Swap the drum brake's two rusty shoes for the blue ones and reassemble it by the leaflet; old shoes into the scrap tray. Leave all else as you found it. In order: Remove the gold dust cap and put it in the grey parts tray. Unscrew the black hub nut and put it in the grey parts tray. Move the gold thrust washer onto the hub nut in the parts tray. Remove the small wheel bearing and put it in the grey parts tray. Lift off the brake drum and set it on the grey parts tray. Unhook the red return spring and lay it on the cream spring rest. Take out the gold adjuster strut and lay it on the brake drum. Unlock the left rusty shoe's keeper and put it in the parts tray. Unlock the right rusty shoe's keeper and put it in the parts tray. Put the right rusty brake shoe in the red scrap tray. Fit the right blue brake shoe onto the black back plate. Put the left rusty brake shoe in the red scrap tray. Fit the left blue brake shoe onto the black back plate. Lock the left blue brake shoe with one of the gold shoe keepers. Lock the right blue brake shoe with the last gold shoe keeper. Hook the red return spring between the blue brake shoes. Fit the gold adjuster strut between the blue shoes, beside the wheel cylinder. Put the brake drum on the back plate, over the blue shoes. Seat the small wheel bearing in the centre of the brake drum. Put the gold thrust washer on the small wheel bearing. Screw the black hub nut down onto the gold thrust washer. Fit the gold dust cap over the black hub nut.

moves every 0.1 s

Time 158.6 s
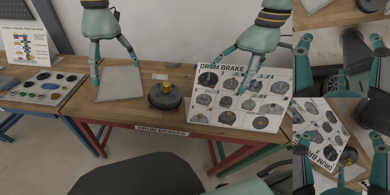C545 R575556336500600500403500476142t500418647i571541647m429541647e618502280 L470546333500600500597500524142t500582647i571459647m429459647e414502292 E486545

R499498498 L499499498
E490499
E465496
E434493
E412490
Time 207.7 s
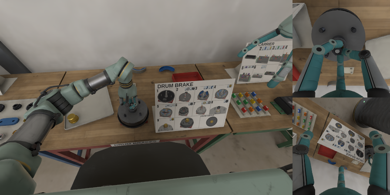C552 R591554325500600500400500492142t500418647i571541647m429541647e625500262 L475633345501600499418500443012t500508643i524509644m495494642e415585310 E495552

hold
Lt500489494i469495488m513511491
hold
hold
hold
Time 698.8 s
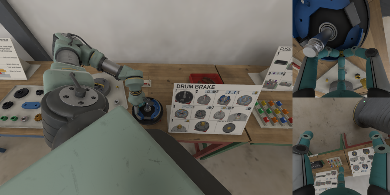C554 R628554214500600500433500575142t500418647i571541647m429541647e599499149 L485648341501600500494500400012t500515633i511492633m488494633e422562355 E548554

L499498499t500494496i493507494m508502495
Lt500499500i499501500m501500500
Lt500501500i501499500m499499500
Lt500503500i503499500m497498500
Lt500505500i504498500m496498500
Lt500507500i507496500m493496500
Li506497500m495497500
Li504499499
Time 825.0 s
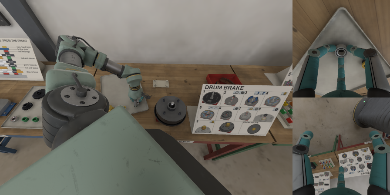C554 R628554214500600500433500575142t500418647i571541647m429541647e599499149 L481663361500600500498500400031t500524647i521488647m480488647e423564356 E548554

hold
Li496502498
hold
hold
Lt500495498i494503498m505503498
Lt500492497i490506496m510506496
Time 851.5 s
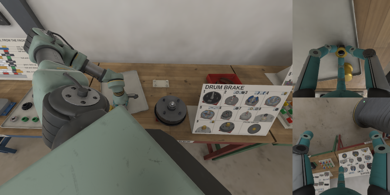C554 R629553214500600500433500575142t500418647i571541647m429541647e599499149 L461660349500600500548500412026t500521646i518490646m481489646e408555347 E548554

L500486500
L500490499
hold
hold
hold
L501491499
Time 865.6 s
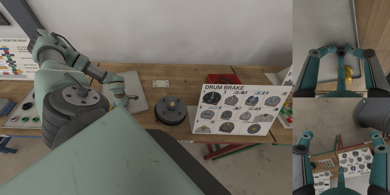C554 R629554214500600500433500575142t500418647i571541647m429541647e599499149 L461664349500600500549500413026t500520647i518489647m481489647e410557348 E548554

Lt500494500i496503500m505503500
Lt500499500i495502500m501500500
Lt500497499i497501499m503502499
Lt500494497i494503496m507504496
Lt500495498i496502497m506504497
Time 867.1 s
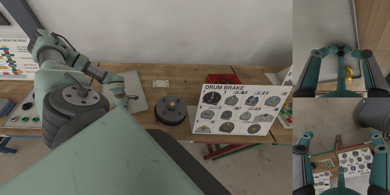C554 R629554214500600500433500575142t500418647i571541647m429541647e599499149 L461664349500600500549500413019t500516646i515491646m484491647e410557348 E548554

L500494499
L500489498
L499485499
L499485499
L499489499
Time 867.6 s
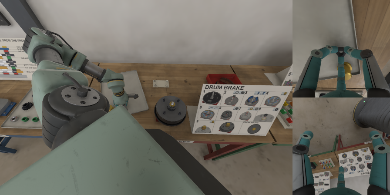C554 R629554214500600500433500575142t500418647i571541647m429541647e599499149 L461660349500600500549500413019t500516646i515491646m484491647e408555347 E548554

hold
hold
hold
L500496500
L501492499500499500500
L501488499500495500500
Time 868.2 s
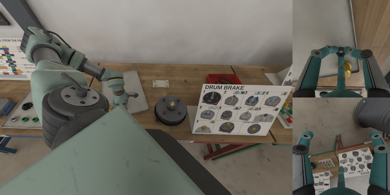C554 R629554214500600500433500575142t500418647i571541647m429541647e599499149 L462657349500600500549500413019t500516646i515491646m484491647e407554346 E548554

L502485499500490500500
L502484499500485500500
L502483499500482500500
L502483499500480500500
L503483499500479500500
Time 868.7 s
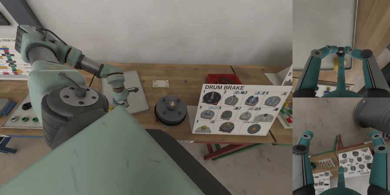C554 R629554214500600500433500575142t500418647i571541647m429541647e599499149 L463650349500600500569500428019t500516646i515491646m484491647e405551345 E548554

L504483499500479500500
L505483498500479500500
L507484498500480500500
L509486498500480500500
L511488497500479500500
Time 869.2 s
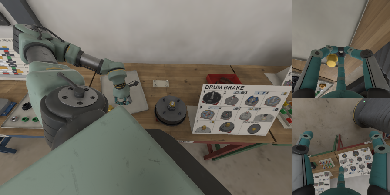C554 R629554214500600500433500575142t500418647i571541647m429541647e599499150 L465644349500600500587500450019t500516646i515491646m484491647e404550344 E548554

L513489497500479500500
L513491497500479500500
L513492498500480500500
L513492497500480500500
L514492497500480500500
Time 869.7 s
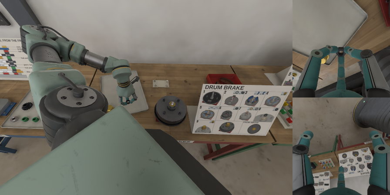C554 R629554214500600500433500575142t500418647i571541647m429541647e599499149 L472640348500600500599500483019t500516646i515491646m484491647e407552347 E548554

L514492497500479500500
L515492497500479500500
L515492497500479500500
L514492497500479500500
L514492496500480500500
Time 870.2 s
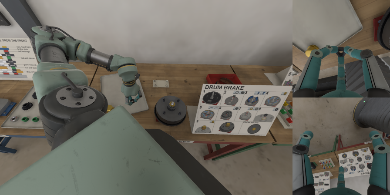C554 R628554214500600500433500575142t500418647i571541647m429541647e599499149 L478637347500600500599500515019t500516646i515491646m484491647e412554350 E548554

L513492496500480500500e513501510
L514491497501480500500
L513490498501479500500
L513491498500479500500
L513491498500479500500
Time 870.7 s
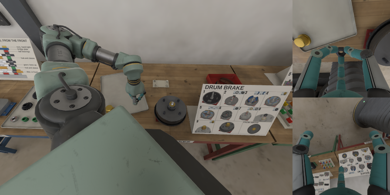C554 R628554214500600500433500575142t500418647i571541647m429541647e599499149 L484634346500600500589500546019t500516646i515491646m484491647e417555354 E548554

L513492497500479500500
L513491496500479500500
L513491496500480500500
L514490497500480500500
L514491497500480500500
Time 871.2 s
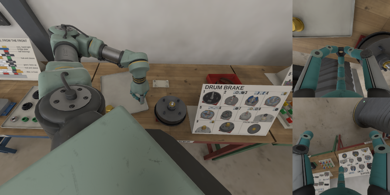C554 R628554214500600500433500575142t500418647i571541647m429541647e599499149 L491630345499600500570500571019t500516646i515491646m484491647e423556357 E548554

L514492497500479500500
L513492497500479500500
L513492498500479500500
L513491498500479500500
L514491498500480500500
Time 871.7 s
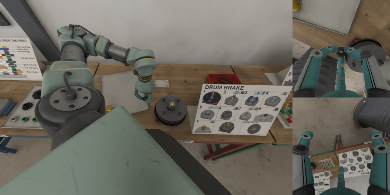C554 R628554214500600500433500575142t500418647i571541647m429541647e599499149 L497627344499600500544500590019t500516646i515491646m484491647e429557359 E548554

L514491497500480500500
L515491497500480499500
L515492497500479500500
L514492497500479500500
L514493497500479500500
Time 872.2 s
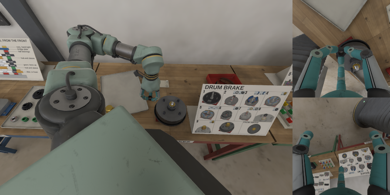C554 R628554214500600500433500575142t500418647i571541647m429541647e599499149 L503624343499600500514501599019t500516646i515491646m484491647e436559362 E548554

L514494497501479500500
L514496497501480500500
L515497498500480500500
L516497498500479499500e518503504
L515498498500480500500
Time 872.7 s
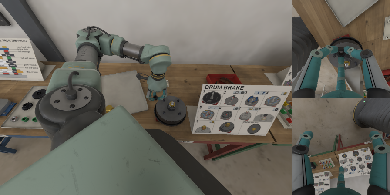C554 R628554214500600500433500575142t500418647i571541647m429541647e599499149 L511623342500600500482500598019t500516646i515491646m484491647e443561364 E548554

L510498498500486500500
hold
hold
hold
hold
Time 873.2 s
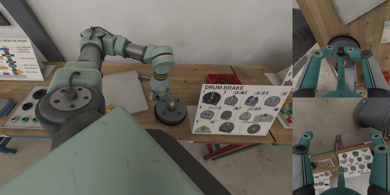C554 R628554214500600500433500575142t500418647i571541647m429541647e599499149 L512623342500600500473500596019t500516646i515491646m484491647e446561364 E548554

hold
Li487509492m515509491
L498499499
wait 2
L499499500
hold
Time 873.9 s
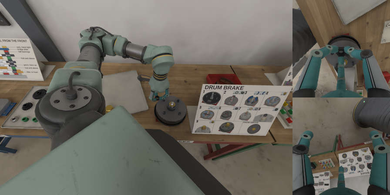C554 R628554214500600500433500575142t500418647i571541647m429541647e599499149 L512623342500600500473500596018t500517647i515492646m485491646e446561364 E548554

hold
L504499499500493500500
L510499498500486500500
L514499497500481500500i486507493
L515499497500479500500
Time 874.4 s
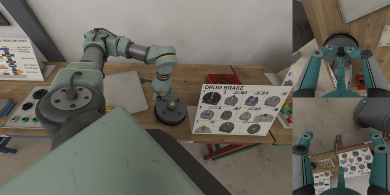C554 R628554214500600500433500575142t500418647i571541647m429541647e599499149 L516623341500600500458500591018t500517647i515492646m485491646e449563365 E548554

L515499497501479500500
L515499497501479500500
L515499496500479500500
L514499496500479499500
L514499496500479499500
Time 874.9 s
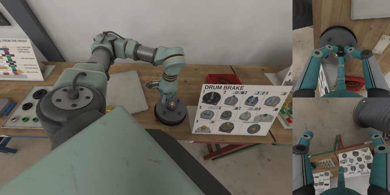C554 R628554214500600500433500575142t500418647i571541647m429541647e599499149 L523623340500600500431500572018t500517646i515492646m485491646e456566365 E548554

L514500497500480500500
L515499498500480500500m514510492
L515499498500479500500
L515500497500479500500
L515503497500480500500
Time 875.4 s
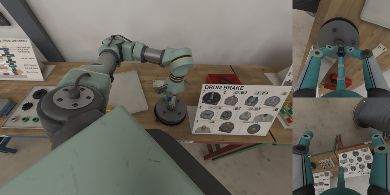C554 R628554214500600500433500575142t500418647i571541647m429541647e599499149 L530624339499600500412500547018t500517647i515492646m485491646e464569365 E548554

L513506497501482499500
L510508498501485499500
L506508499500490500500
L503507499
L501504500500499500500
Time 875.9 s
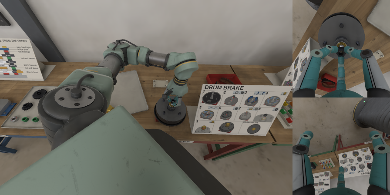C554 R628554213500600500433500575142t500418647i571541647m429541647e599499149 L534627339499600500405500531018t500517647i515492646m485491646e468574363 E548554

hold
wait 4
L498499499
L497499499
hold
hold
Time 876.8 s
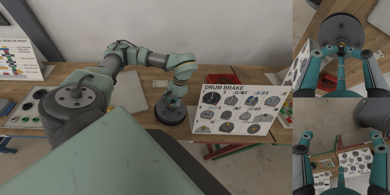C554 R628554213500600500433500575142t500418647i571541647m429541647e599499149 L533628339500600500405500532018t500517647i515492646m485491646e468574363 E548554

L499500499
L499501499
L499502499
L499502500
L499502500
L499502500
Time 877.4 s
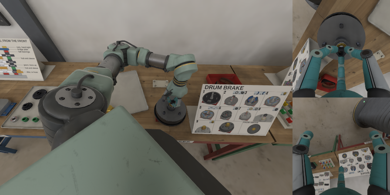C554 R628554214500600500433500575142t500418647i571541647m429541647e599499149 L534629339500600500405500531018t500517647i515492646m485491646e468575363 E548554

L498502499
L498502499
L499502499
L499502499
Lt500488494i486509492m516510491
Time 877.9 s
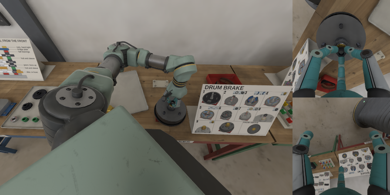C554 R628554213500600500433500575142t500418647i571541647m429541647e599499149 L533630339500600500405500531019t500517647i515492646m484492646e468575363 E548554

L499499499t500486493i485509491m518510490
Lt500485493i484510490m519511489
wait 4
Lt500484492i483511490m520512488
L499499498500513500500i482511489m521512487
L499499498500530500500
L499499499500545500500
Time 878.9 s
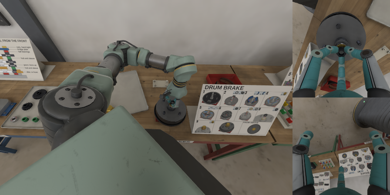C554 R628554213500600500433500575142t500418647i571541647m429541647e599499149 L534630338500600500414499550018t500517646i514492646m484492646e468574363 E548554

L499500499500551500500
L499500498499553500500
L499499498499553500500
L499499498499553500500
L499500498500553500500
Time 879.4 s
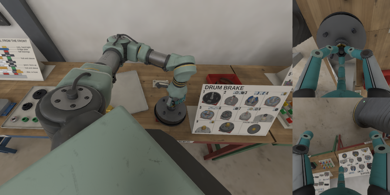C554 R628554213500600500433500575142t500418647i571541647m429541647e599499149 L533630339500600500476500597018t500517647i514492646m484492646e468568364 E548554

L499500498500553500500
L499499498500553500500t499483492i483511490m521510488
L499499498500554500500
L499500498499554500500
L499500498499553500500
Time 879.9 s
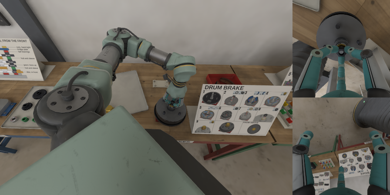C554 R628554213500600500433500575142t500418647i571541647m429541647e599499149 L534630339500600500553500585018t500517647i515493646m485492646e469562366 E548554

L499500498499553500500
L499499498500553500500
L499499498500553500500
L498500498500553500500
L498500498500553500500
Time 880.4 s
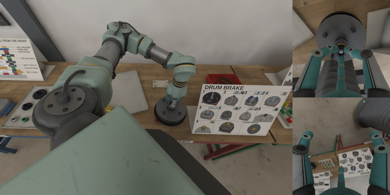C554 R628554213500600500433500575142t500418647i571541647m429541647e599499149 L534630339500600500598500521018t500517647i516493646m485491646e470557366 E548554

L498500498500554500500
L498500498500554501500i481510489m519512489
L498499498499553501500
L498500498499553501500
L498500498499553500500
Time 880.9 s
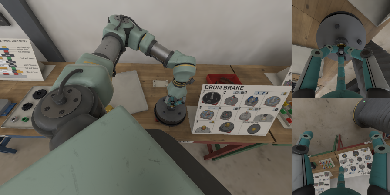C554 R628554213500600500433500575142t500418647i571541647m429541647e599499149 L534630339500600500582500443018t500517647i516492646m485491646e472552366 E548554

L498500498500553500500
L498500498500553500500
L498500498500553500500
L498500498500553500500
L498499498500553500500
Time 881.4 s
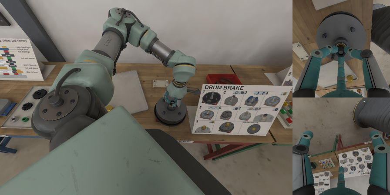C554 R628554213500600500433500575142t500418647i571541647m429541647e599499149 L534630339500600500517500401018t500516646i515492646m485491646e474547366 E548554

L498500499500553501500
L498500499500553501500
L498500499500553500500
L498500499499554500500
L498500499499548500500
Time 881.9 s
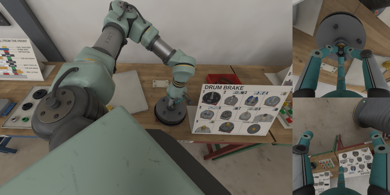C554 R628554213500600500433500575142t500418647i571541647m429541647e599499149 L533631339500600500440500420018t500516646i515491646m485491647e476542366 E548554

L499500499500532500500
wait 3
L499499499500500500500t499486493i483511490m518512489
Lt500494497i492505496m508506496
Lt500501500i501500500m500500501
Lt500502500i502499500m499499500
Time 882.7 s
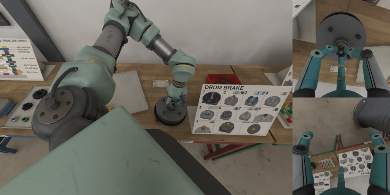C554 R628554213500600500433500575142t500418647i571541647m429541647e599499149 L533630338500600500425500434021t500517647i516491646m483490648e476540366 E548554

Lt500502500i503499500m498499500
Lt500503500i503498500m497498499
Lt500506500i505497500m495497499
hold
Lt500504500m498499500
hold
